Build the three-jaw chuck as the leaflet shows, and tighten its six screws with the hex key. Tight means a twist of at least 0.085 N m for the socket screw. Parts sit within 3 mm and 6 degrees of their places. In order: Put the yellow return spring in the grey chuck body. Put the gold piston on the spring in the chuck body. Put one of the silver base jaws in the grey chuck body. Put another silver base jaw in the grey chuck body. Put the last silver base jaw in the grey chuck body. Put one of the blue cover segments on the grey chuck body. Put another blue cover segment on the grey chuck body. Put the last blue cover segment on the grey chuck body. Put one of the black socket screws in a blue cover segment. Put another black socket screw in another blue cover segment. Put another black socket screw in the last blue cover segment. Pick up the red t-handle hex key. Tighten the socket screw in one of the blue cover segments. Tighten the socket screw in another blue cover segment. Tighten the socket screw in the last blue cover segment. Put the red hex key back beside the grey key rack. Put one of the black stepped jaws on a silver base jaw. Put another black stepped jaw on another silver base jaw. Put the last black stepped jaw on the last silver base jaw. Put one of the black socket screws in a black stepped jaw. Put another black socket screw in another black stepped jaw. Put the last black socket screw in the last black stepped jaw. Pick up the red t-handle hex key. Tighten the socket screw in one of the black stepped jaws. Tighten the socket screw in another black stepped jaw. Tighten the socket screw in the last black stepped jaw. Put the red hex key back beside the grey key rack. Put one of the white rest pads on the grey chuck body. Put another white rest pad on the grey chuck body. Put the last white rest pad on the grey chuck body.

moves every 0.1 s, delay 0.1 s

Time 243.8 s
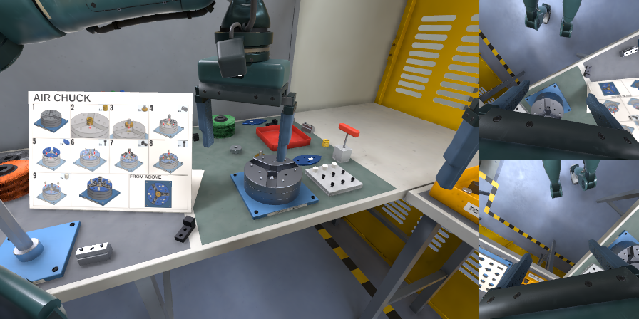C531 R569537294500600500407500537110e610494231 L499540324500600500407500537110e425497314 E522532

hold
L497496504500496500500
L492491510500490500500
L485485519500482500500
L478481529500474500500
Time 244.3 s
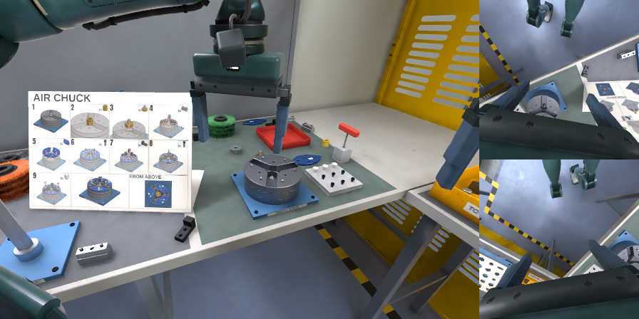C531 R569537294500600500407500537110e610494231 L496537328500600500403500524110e423497313 E522532

L474482534500470500500
L472487537500469501500e491498495
L476494532500474501500e494498496
L482498523501482500500
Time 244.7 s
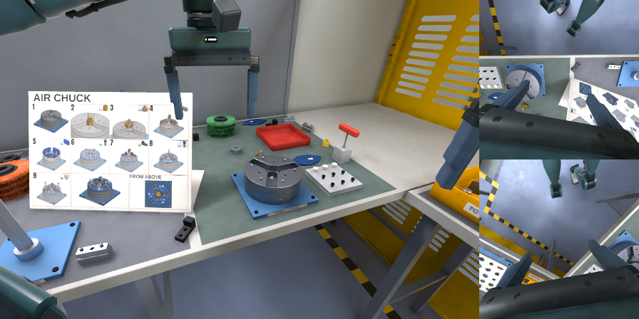C531 R569537294500600500407500537110e610494231 L486531341500600499401500486110e420497312 E522532

L490499513501489500500
L496500506
hold
hold
